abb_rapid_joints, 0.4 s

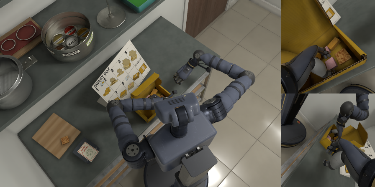R joints 37 70 -46 102 116 -72 -97, 432 -290 922, 19 16 -97, -34 94 9, 27, tips 15 26 124, 21 68 125, 4 68 125, -13 68 121, -27 70 109. L joints 75 -1 -111 104 40 -97 128, 404 -74 843, 0 0 -100, -96 -26 0, 48, tips 16 -14 125, 24 -76 125, 7 -79 126, -10 -42 58, -22 -42 52. Torso joints 722. Base. Camera -224 241 2392, 43 -15 -89, -48 -87 -9
T_ROB_R: MoveAbsJ [37.0,70.2,-46.0,101.9,115.8,-72.5,-96.6], vmax, fine, tool0;
T_ROB_R: g_MoveTo 27.0;
T_ROB_R: Set_thumb [15.2,25.8,124.2];
T_ROB_R: Set_index [20.8,67.8,124.9];
T_ROB_R: Set_middle [4.1,67.8,124.9];
T_ROB_R: Set_ring [-12.8,68.2,121.4];
T_ROB_R: Set_little [-27.3,70.2,109.0];
T_ROB_L: MoveAbsJ [74.7,-1.5,-111.2,103.5,39.9,-97.2,128.4], vmax, fine, tool0;
T_ROB_L: g_MoveTo 48.2;
T_ROB_L: Set_thumb [16.3,-13.9,125.0];
T_ROB_L: Set_index [24.1,-75.8,125.1];
T_ROB_L: Set_middle [6.7,-78.5,125.6];
T_ROB_L: Set_ring [-10.4,-41.9,57.6];
T_ROB_L: Set_little [-21.9,-41.6,52.3];
Set_torso [722.0];
Set_base [0.0,0.0,0.0];

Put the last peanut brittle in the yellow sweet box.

T_ROB_R: Set_thumb [15.3,25.0,124.3];
T_ROB_R: Set_index [20.8,67.9,124.9];
T_ROB_R: Set_middle [4.1,67.9,124.9];
T_ROB_R: Set_ring [-12.7,67.8,121.4];
T_ROB_R: Set_little [-27.4,70.3,109.0];
T_ROB_L: MoveAbsJ [78.3,0.3,-105.9,110.1,43.9,-102.8,127.6], vmax, fine, tool0;
T_ROB_L: g_MoveTo 46.4;
T_ROB_L: Set_thumb [15.8,-15.4,124.5];
T_ROB_L: Set_index [24.1,-76.8,125.1];
T_ROB_L: Set_middle [6.7,-77.9,126.1];
T_ROB_L: Set_ring [-10.4,-41.9,60.6];
T_ROB_L: Set_little [-21.9,-40.1,54.8];
